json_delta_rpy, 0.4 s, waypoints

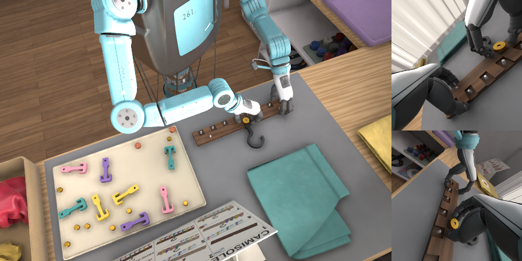R 433 -92 29, 0 -1 -100, 73 69 -1, 34, tips 15 22 124, 24 72 125, 6 71 125. L 487 43 17, 0 0 -100, -88 47 0, 50, tips 15 -14 124, 21 -79 125, 3 -79 125. Base. Camera 651 -587 880, -34 35 -87, 77 63 -5

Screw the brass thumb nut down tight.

{"right": {"position": {"x": 0.3, "y": -0.3, "z": 0.1}, "rotation": {"roll": 0.3, "pitch": 0.2, "yaw": 46.5}, "thumb": {"thumb_x": 0.1, "thumb_y": 0.1, "thumb_z": 0.0}, "index": {"index_x": 0.1, "index_y": -0.1, "index_z": 0.0}, "middle": {"middle_x": -0.5, "middle_y": 0.0, "middle_z": -0.1}}, "left": {"position": {"x": 0.0, "y": -0.1, "z": -0.2}, "rotation": {"roll": 0.0, "pitch": 0.1, "yaw": -0.1}, "grip": 0.37, "thumb": {"thumb_x": 1.4, "thumb_y": -35.1, "thumb_z": -9.0}, "index": {"index_x": -1.2, "index_y": 23.7, "index_z": -5.0}, "middle": {"middle_x": 0.1, "middle_y": 11.9, "middle_z": -2.9}}}
